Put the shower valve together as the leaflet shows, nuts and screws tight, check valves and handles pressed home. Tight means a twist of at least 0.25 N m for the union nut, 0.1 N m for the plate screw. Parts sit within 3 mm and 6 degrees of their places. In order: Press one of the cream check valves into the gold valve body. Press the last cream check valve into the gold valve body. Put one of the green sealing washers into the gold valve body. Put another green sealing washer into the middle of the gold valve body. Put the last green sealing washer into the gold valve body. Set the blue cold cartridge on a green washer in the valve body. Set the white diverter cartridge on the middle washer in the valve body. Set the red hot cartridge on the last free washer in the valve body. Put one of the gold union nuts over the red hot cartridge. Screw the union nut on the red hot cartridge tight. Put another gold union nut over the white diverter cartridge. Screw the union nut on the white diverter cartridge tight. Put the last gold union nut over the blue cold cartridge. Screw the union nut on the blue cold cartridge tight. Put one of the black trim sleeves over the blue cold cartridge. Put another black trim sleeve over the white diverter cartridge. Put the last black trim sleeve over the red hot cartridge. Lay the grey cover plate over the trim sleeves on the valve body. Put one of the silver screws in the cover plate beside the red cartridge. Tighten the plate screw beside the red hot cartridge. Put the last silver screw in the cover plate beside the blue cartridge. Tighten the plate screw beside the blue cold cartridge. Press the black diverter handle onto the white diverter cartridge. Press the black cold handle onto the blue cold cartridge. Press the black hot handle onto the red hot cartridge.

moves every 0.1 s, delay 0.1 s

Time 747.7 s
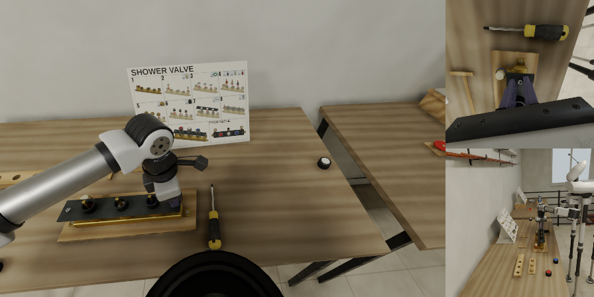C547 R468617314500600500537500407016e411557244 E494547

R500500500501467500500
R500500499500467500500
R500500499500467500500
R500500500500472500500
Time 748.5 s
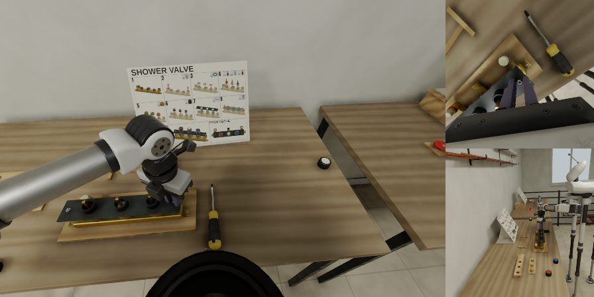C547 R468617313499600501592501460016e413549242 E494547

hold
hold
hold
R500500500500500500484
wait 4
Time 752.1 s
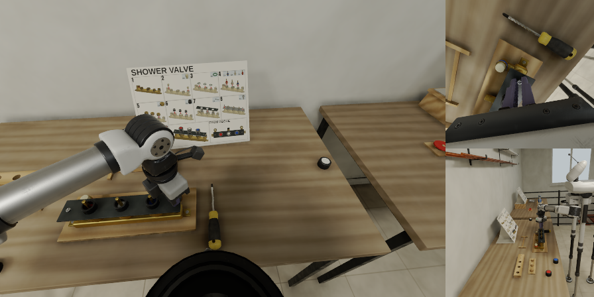C547 R468617313499600501571501430009e412553242 E494547

R500500500500517500500
R500500500499516500500
R500500500499516500500
R500500500500517500500
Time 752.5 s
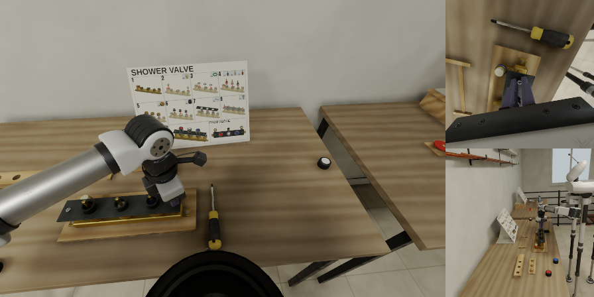C547 R468617313499600500551501414009e411556243 E494547

R500500500500517500500
R500500500500516500500
R500500500500516500500
R500500500500516500500
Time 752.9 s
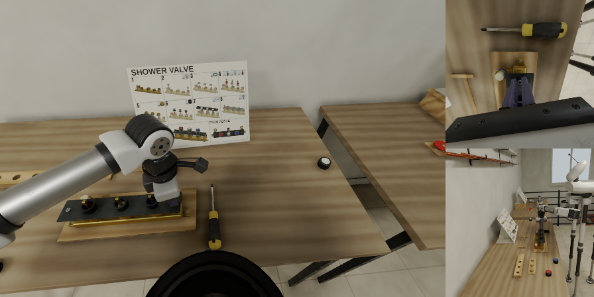C547 R468617313499600500530500404009e410558244 E494547

R500500500500514500500
R500500500500508500500
hold
hold
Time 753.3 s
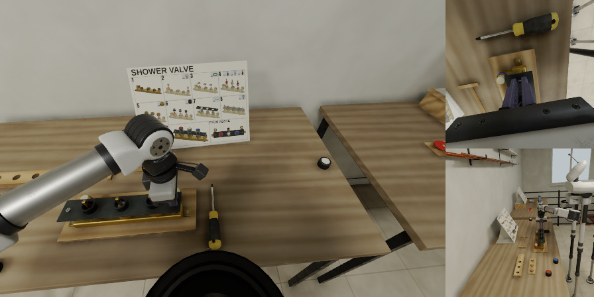C547 R468617313500600500512500401009e410560244 E494547

R500500500500501500500
R500500500500513500500
R500500500500528500500
R500500500500537501500
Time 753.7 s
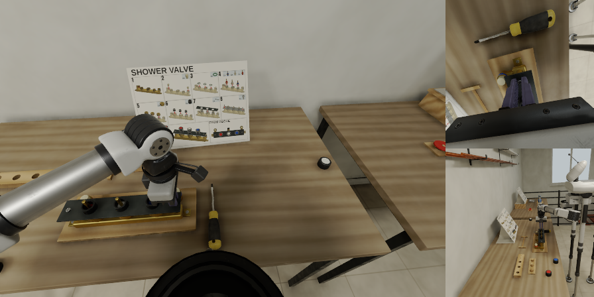C547 R468617313500600500505500400009e410561244 E494547

R500500500500539501500
R500500501500540500500
R500500501499540500500
R500500500500540500500
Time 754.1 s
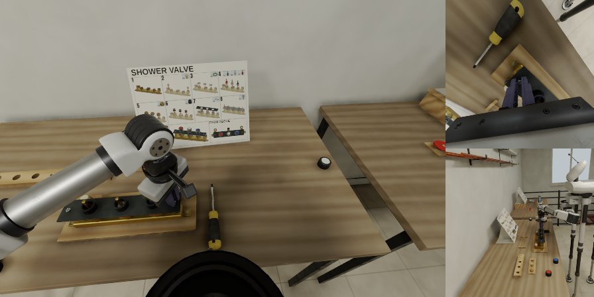C547 R468617313500600501448500415009e409566245 E494547

R500500500500540500500
R500500500500540500500
R500500500500540501500
R500500500500540501500
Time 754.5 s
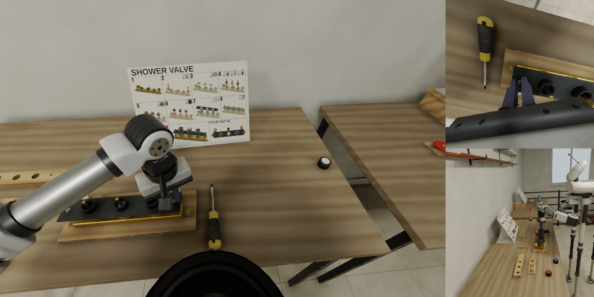C547 R468617313500600501410500455009e408571246 E494547

R500500500500540501500
R500500500500540500500
R500500500499540500500
R500500500499539501500
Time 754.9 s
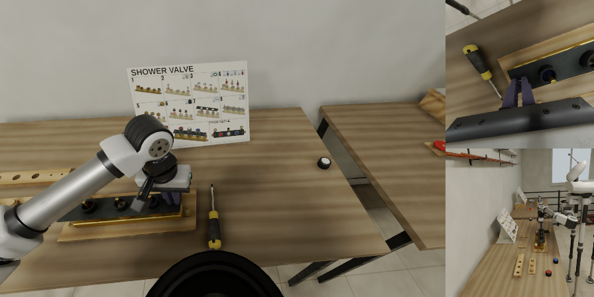C547 R468617313500600501400500510009e408576248 E494547

R500500500500527501500
R500500500501512500500
hold
R500500500500500500500
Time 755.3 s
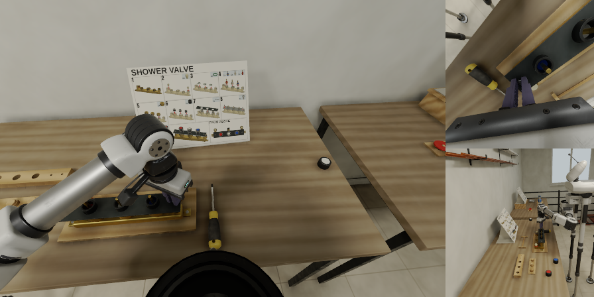C547 R468617313500600501408499540009e408579249 E494547

hold
R500500500500500500515
R500500500500500500507
hold
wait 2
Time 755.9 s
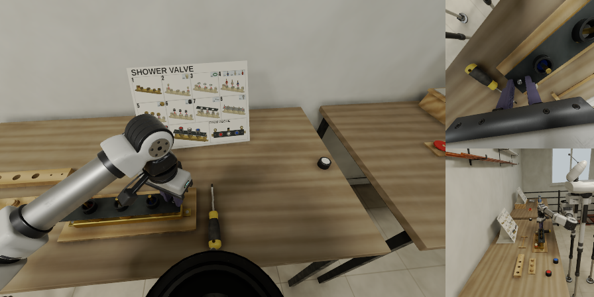C547 R468617313500600501408499540024e408579249 E494547

hold
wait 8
R500500500500495500500
R500500500500483500500
R500500500500473500500
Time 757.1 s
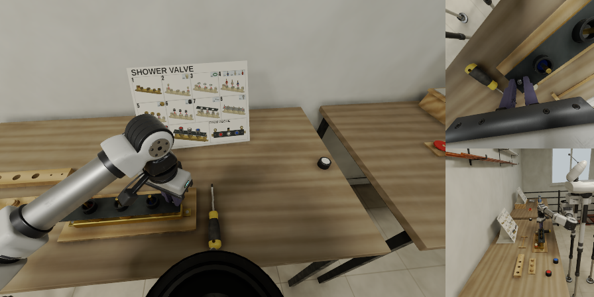C547 R468617313500600501408499538016e408579249 E494547

R500500500500468500500
R500500500501467500500
R500500500501466500500
R500500500500466499500
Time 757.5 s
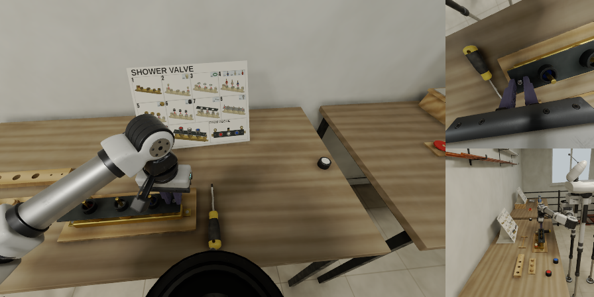C547 R468617313499600501400499498016e408576248 E494547

R500500500500467499500
R499500500500467500500
R500500500500467500500
R500500500500467500500
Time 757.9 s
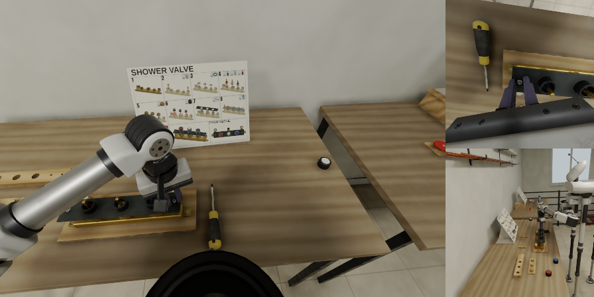C547 R468617313499600501412500453016e408572247 E494547

R500500500500467500500
R500500500501467500500
R500500500501467499500
R500500499500467499500
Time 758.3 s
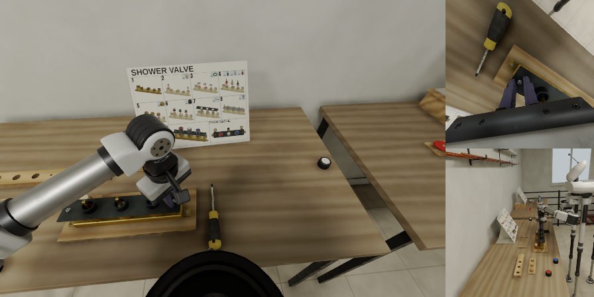C547 R468617313499600501438500422016e409567246 E494547

R500500500500467499500
R500500500500467500500
R500500500500467500500
R500500500500467500500
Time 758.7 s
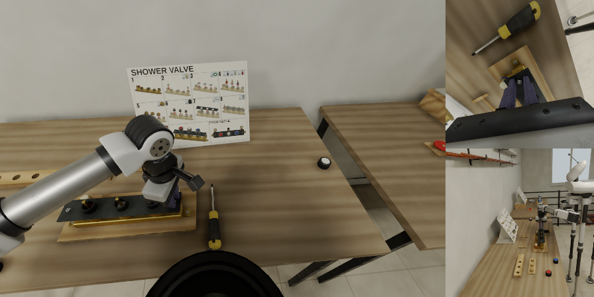C547 R468617313499600501485501401016e409563245 E494547

R500499500500466500500
R500499500500466500500
R500500500500467500500
R500500501501467500500
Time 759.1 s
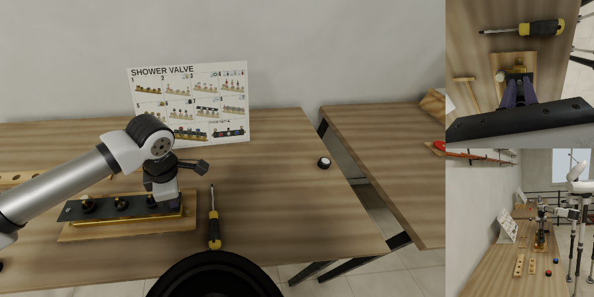C547 R468617313499600500531500405016e410558244 E494547

R500500500501467500500
R500500500500467500500
R500500500500467499500
R500500500500467499500
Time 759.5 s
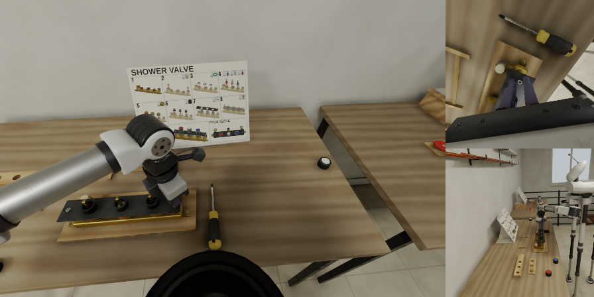C547 R468617313499600500566501425016e411553243 E494547

R500500500501472500500
R501500500500484500500
R501500500500494500500
hold
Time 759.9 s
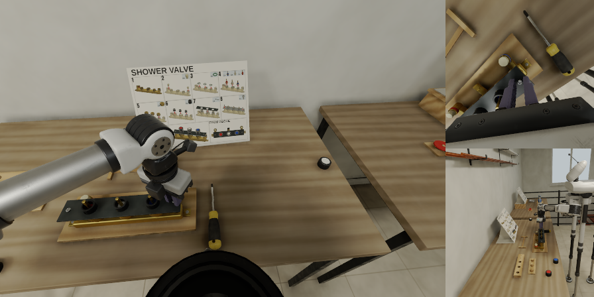C547 R468617313499600500591501459016e413549242 E494547

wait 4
R500500500500500500484
hold
hold
hold
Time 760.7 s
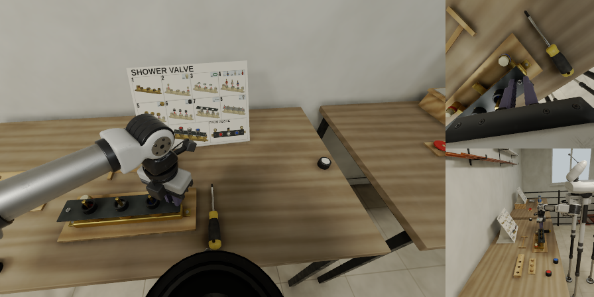C547 R468617313499600500592501460016e413549242 E494547

hold
hold
hold
hold
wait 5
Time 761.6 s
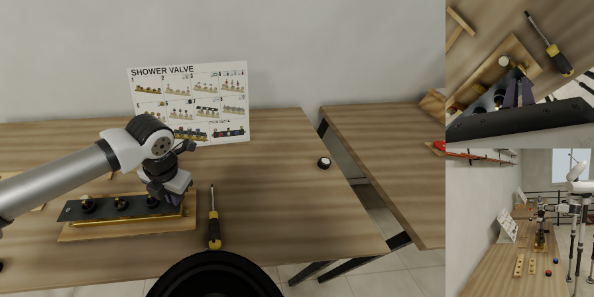C547 R468617313499600500592501460009e413549242 E494547

hold
hold
hold
hold
R500500500
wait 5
R500500500500507500500
